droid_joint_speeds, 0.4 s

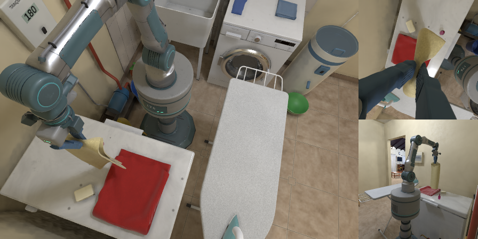R joints 6 9 85 -1 79 -100, 540 -55 517, 12 -2 -99, -99 -8 -12, 7. Torso joints 280. Camera 620 270 1092, -38 -10 -92, -31 95 2

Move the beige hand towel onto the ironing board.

[-0.58, 0.02, -0.02, -0.02, 0.01, 0.61, 1.00, 0.000]
